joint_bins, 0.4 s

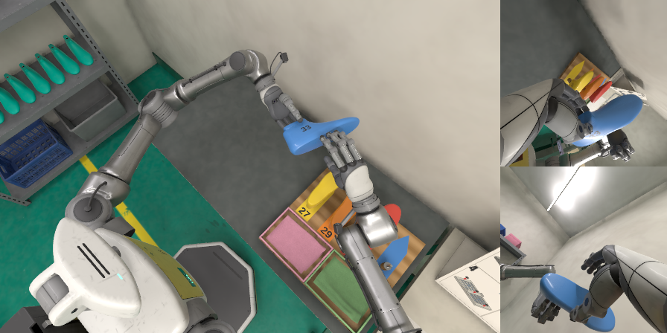R joints 78 82 -87 121 74 45 16, 617 -149 343, 40 89 -22, 5 21 98, 82, tips 11 2 134, 25 100 136, 6 100 136, -11 100 131. L joints 74 40 -38 80 130 -75 123, 662 -34 313, -33 -91 25, 0 27 96, 22, tips 16 -33 134, 24 -70 135, 7 -72 135, -12 -69 131. Torso joints 601. Base. Camera 274 -237 978, 26 31 -91, 65 -76 -7

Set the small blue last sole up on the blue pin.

120 105 137 129 160 126 84 201 128 130 128 128 128 128 128 128 128 128 126 128 126 128 128 130 127 129 127 18 128 128 128 128 128 128 128 128 128 128 128 128 132 128 128 128
